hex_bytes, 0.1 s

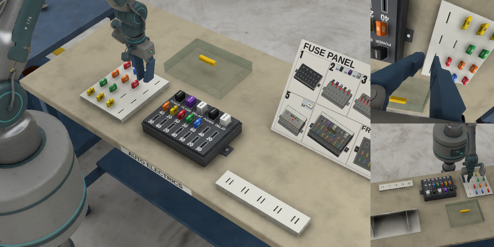R -235 1115 1378, 0 100 -1, -76 0 65, 19. Base. Camera 1221, -6 70 71, 100 8 0

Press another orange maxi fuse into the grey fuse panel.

7DA92980580A809807CA9800800800
